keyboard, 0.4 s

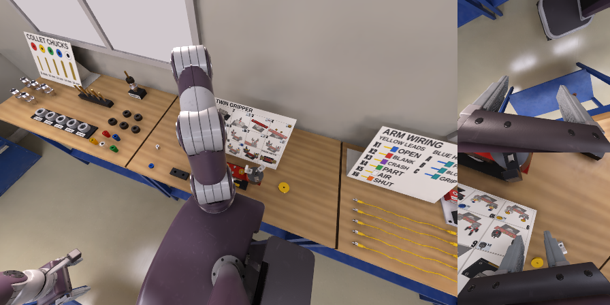R -118 679 544, 1 100 -1, -99 1 -15, 38. L -496 685 -87, 0 100 0, 60 0 -80, 89. Base. Head -69 61. Camera 868, 0 87 49, 100 0 0

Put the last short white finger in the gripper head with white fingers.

R> a72 f78 w80 q10
